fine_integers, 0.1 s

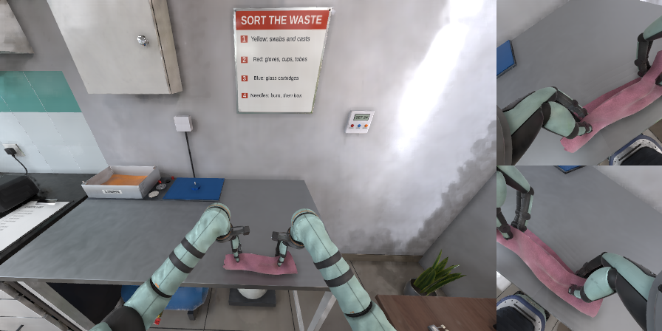R 437 -94 38, -43 25 -87, 90 1 -44, 4, tips 13 32 104, 18 49 105, 3 49 105. L 449 47 43, -43 -25 -87, -90 -1 44, 0, tips 12 -26 105, 21 -38 104, 2 -40 106. Base. Head 1 27. Camera 109 2 598, 87 2 -50, 2 -100 0
43700,-9378,3786,-19064,-18242,1981,431,1273,3220,10415,1788,4894,10546,301,4928,10481,44920,4745,4267,19304,-18027,-2026,33,1240,-2613,10534,2121,-3837,10420,175,-3975,10615,0,0,0,247,4734

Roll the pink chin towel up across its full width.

44538,-9402,3575,-18676,-17633,2843,0,1376,3973,10163,1689,4245,10345,401,4675,10378,45859,4781,3900,18881,-17433,-2841,35,1512,-4905,9699,1601,-2959,9974,455,-3245,10123,-2,-24,0,266,4745
